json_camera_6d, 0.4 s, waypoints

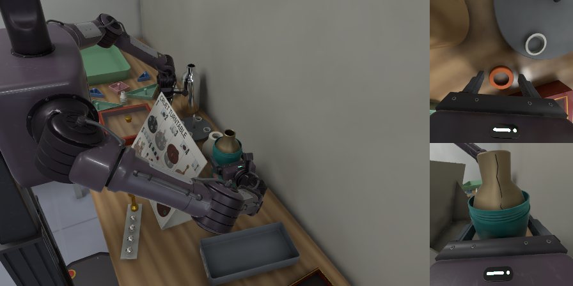R 41 48 1152, -39 -48 78, 92 -19 34, 103. L -230 -120 1519, -8 76 64, -4 64 -76, 76. Base. Camera 1697, 8 -76 -64
{"right": {"position": [0.041, 0.048, 1.152], "rotation": [0.013, -0.854, -0.520, 0.920, -0.194, 0.341], "gripper": 0.103}, "left": {"position": [-0.230, -0.120, 1.519], "rotation": [0.996, 0.084, 0.018, -0.041, 0.644, -0.764], "gripper": 0.076}, "base": [0.000, 0.000, 0.000]}

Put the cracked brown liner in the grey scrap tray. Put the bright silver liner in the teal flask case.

{"right": {"position": [0.041, 0.048, 1.152], "rotation": [0.013, -0.855, -0.519, 0.919, -0.193, 0.342], "gripper": 0.093}, "left": {"position": [-0.229, -0.120, 1.518], "rotation": [0.996, 0.084, 0.018, -0.041, 0.644, -0.764], "gripper": 0.076}, "base": [0.000, 0.000, 0.000]}
